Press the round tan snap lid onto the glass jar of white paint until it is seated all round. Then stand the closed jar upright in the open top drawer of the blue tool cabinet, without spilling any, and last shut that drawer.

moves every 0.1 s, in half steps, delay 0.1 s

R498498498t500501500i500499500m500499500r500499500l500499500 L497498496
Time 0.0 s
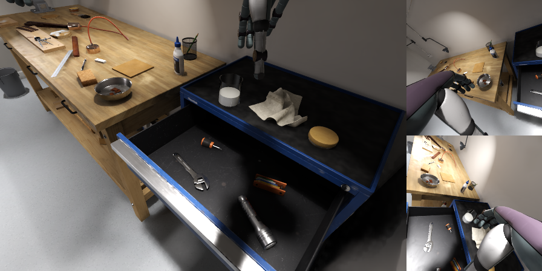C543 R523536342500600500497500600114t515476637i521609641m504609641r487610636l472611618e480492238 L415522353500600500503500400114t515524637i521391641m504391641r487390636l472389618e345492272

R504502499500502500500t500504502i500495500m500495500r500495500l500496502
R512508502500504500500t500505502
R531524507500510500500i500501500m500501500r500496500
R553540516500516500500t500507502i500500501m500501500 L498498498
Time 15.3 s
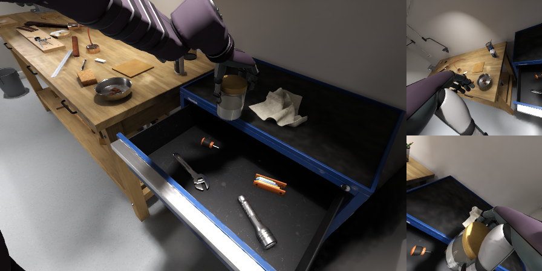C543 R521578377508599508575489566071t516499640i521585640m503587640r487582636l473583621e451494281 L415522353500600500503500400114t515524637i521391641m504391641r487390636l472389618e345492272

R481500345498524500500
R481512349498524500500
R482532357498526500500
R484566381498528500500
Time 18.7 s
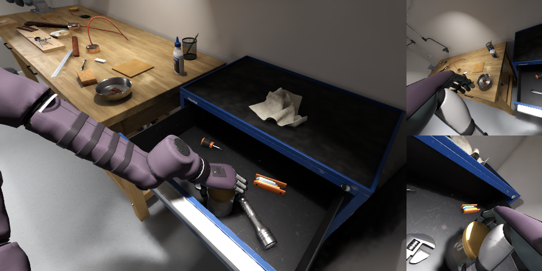C543 R516638336510599502597489523071t515499640i521585641m504586641r487582636l473583621e412533313 L415522353500600500503500400114t515524637i521391641m504391641r487390636l472389618e345492272

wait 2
R498506498t500522499i499487498m500492498r500497500
Rt500507501i500496500m500497500r500499500
Rt500499500i500501500m500501500r500501500l500501500
Rt500497500i500503500m500503500r500503500l500504500
Rt500495500i500505500m500505500r500505500l500506500
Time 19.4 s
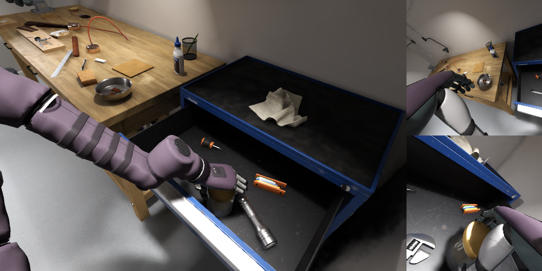C543 R516638336510599502597490523074t515498640i522586641m504588641r487582636l473583621e412533314 L415522353500600500503500400114t515524637i521391641m504391641r487390636l472389618e345492272

Rt500485499i500515500m500515500r501517500l500515500
Rt500488500i500512500m500511500
Ri499506500m500505500l500508500
R500496498r500502500l500504500
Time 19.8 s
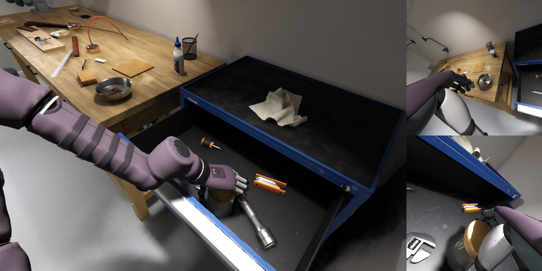C543 R516639336510599502597489524100t515485639i522600641m503601641r488598636l473598621e412534314 L415522353500600500503500400114t515524637i521391641m504391641r487390636l472389618e345492272

R500486498l500503500
R500468498
R500438498
R500408498
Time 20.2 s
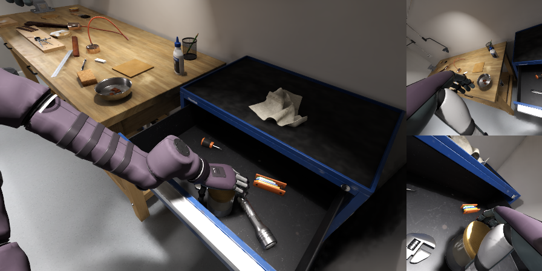C543 R516637336510599502597489524101t515484640i521599641m503600641r488600636l473603621e412532313 L415522353500600500503500400114t515524637i521391641m504391641r487390636l472389618e345492272

R500380498
R497364496
R481362495501500504500
R458374492499498506500
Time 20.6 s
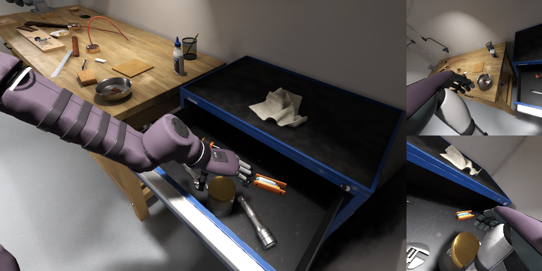C543 R516621337511599502597489524101t515484640i521599641m503600641r488600636l473603621e414517301 L415522353500600500503500400114t515524637i521391641m504391641r487390636l472389618e345492272

R423408487496494513500
R391444486493492517500e513426358
R368474484491490522500
R358488483489488524500
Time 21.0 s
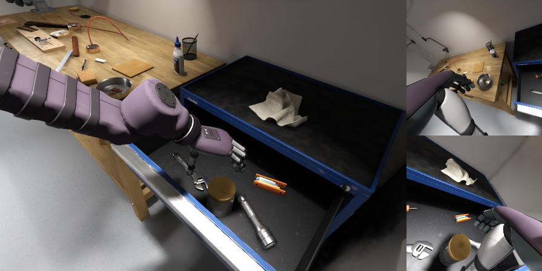C543 R507605335505600502597495526101t515484640i521599641m503600641r488600636l473603621e415502279 L415522353500600500503500400114t515524637i521391641m504391641r487390636l472389618e345492272

R356494481489488524500
R354496482489488524500
R352498482491488524500e529474413
R352498484491488524500
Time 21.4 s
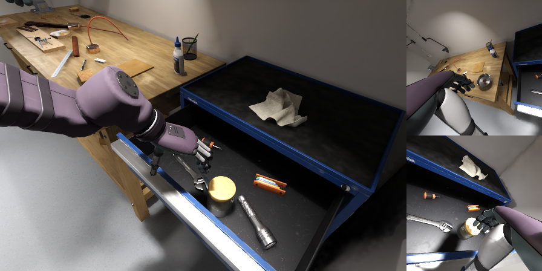C543 R484603333493600497595507531101t515484640i521599641m503600641r488600636l473603621e418496262 L415522353500600500503500400114t515524637i521391641m504391641r487390636l472389618e345492272

R352498484491488524500
R352498484490488526500
R350498482490488526500
R352500482490488526500e538486470
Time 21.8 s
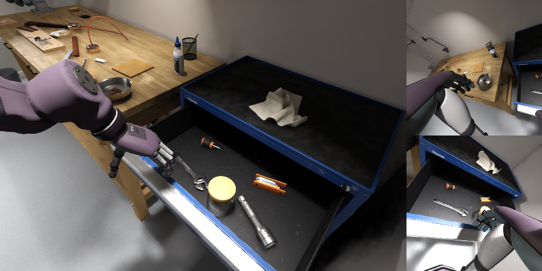C543 R461603330482598492591520536101t515484640i521599641m503600641r488600636l473603621e422493250 L415522353500600500503500400114t515524637i521391641m504391641r487390636l472389618e345492272

R358516483491488524500e531490491
R371536487491490522500
R408572492494494517500
R447600498
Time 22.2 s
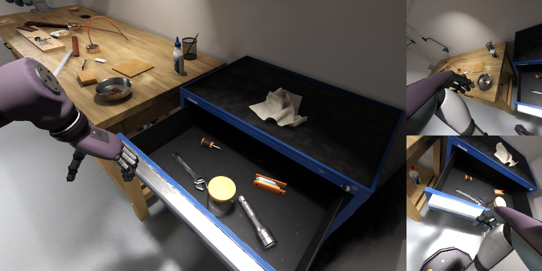C543 R438605327471594485585533541101t515484640i521599641m503600641r488600636l473603621e426491247 L415522353500600500503500400114t515524637i521391641m504391641r487390636l472389618e345492272

R481606505
R501592510
R515562516500500502500
R523536521
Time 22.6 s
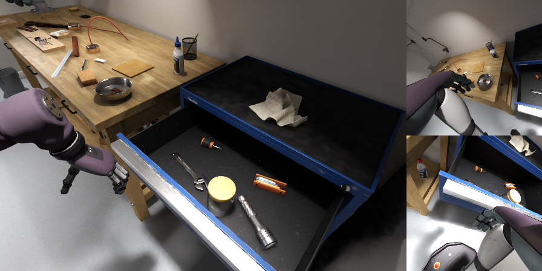C543 R432620328467593483583537541101t515484640i521599641m503600641r488600636l473603621e420494259 L414522353500600500503500400114t515524637i521391641m504391641r487390636l472389618e345492272

R528516524
R530506528
R533502533
R538500539
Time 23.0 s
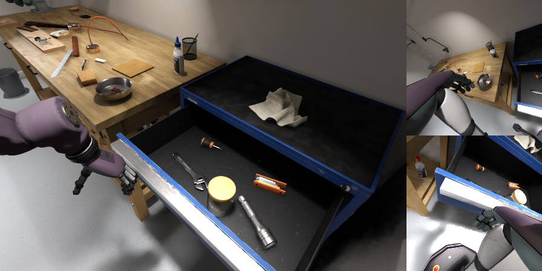C543 R435624331466593483583538541101t515484640i521599641m503599641r488600636l473603621e420496267 L414522353500600500503500400114t515524637i521391641m504391641r487390636l472389618e345492272

R548500551m502503499
R558498560m502504499
R565498567
R572498572m502505499
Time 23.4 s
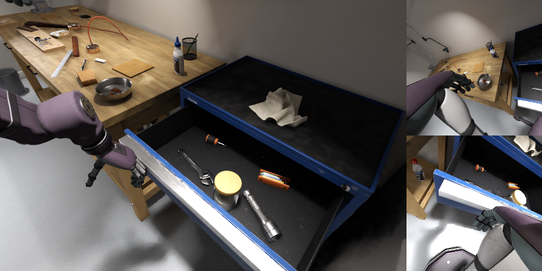C543 R441624338467593483583537541099t515484640i521599641m503597641r488600636l473603621e422497273 L414522353500600500503500400114t515524637i521391641m504391641r487390636l472389618e345492272

R574498576t500501500
R574498578m502505499
R574498578
R574496578m502504499
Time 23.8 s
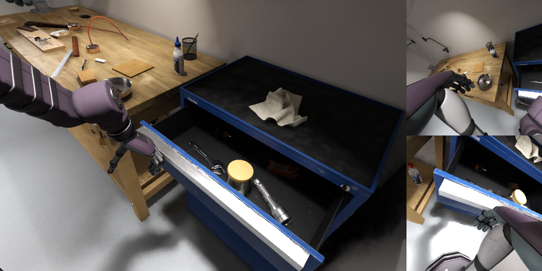C543 R452624349466593483583538541100t515485640i521599641m504599641r488600636l473603621e428499284 L414522353500600500503500400114t515524637i521391641m504391641r487390636l472389618e345492272

R574496578m502503499
R577496579
R577498579
R577498579
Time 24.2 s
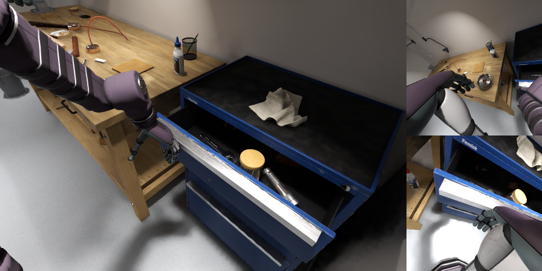C543 R463624361466593483583538540100t515485640i521599641m504600640r488600636l473603621e435502294 L414522353500600500503500400114t515524637i521391641m504391641r487390636l472389618e345492272

R574498578
R572496574
R565496569m501501500
R560496562
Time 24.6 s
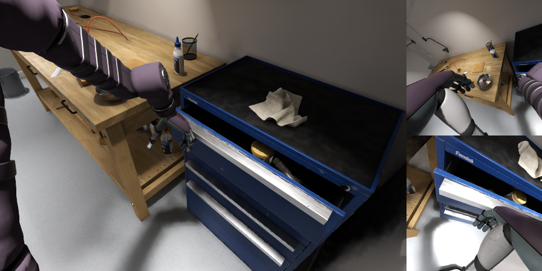C543 R475624373466593483583538541100t515485640i521599641m504601640r488600636l473603621e443507303 L415522353500600500503500400114t515524637i521391641m504391641r487390636l472389618e345492272

R548496551
R541496542
R531498534
R527498528
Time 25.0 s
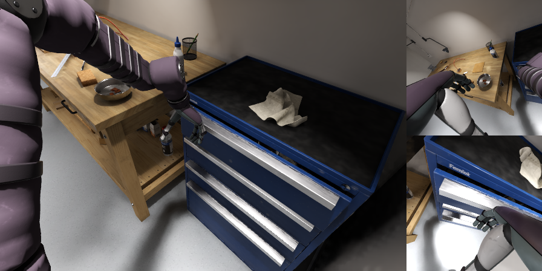C543 R483624382466593483583538541100t515485640i521599641m504600640r488600636l473603621e449512309 L415522353500600500503500400114t515524637i521391641m504391641r487390636l472389618e345492272

R522498523
R519498519
Rm499499500
hold
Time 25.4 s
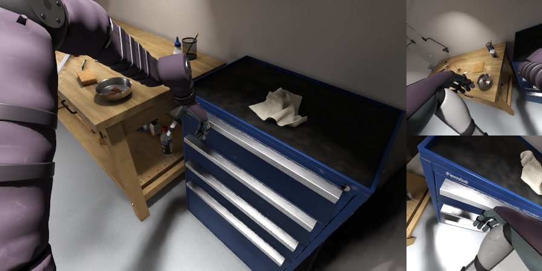C543 R487624386466593483583538541099t515485640i521599641m505599641r488600636l473603621e451514311 L415522353500600500503500400114t515524637i521391641m504391641r487390636l472389618e345492272

R507498505
Rm501505499
Rm501506499
Rm501507499
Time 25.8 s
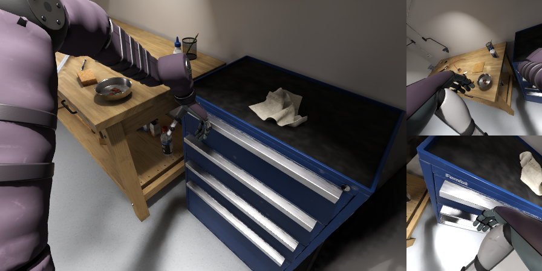C543 R487624387467593484584537541098t515485640i521599641m503595641r488600636l473603621e451515312 L414522353500600500503500400114t515524637i521391641m504391641r487390636l472389618e345492272

R506498499t500495499i500505500m502514498r500506500l500504499
R501494496t500491498i500510500m502521498r500510500l500506499
R494488487m502522497
R480478473m502520496
R465466457l500503499
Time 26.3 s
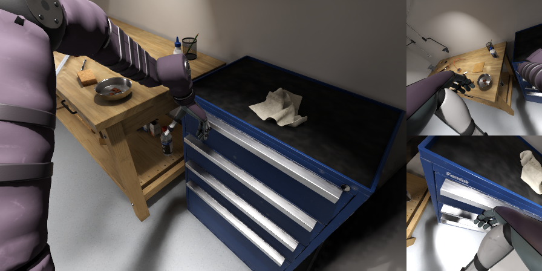C543 R486624386466593484583538541114t515477638i521609641m504611641r488609636l472608619e450514311 L415522353500600500503500400114t515524637i521391641m504391641r487390636l472389618e345492272

R451462445t500499500m501507497
R444464440m499494501
R452470449m499490503
R464478463m499490503
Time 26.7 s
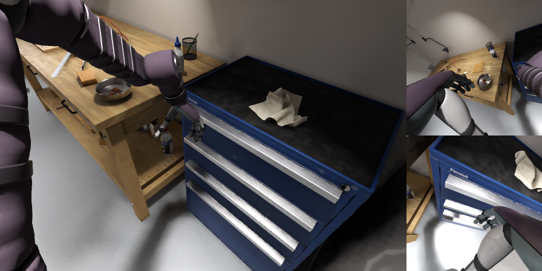C543 R479619378466593484583537541114t515476637i521609641m505617638r488610636l472609619e447508304 L415522353500600500503500400114t515524637i521391641m504391641r487390636l472389618e345492272

R480488477
hold
R497496492
hold
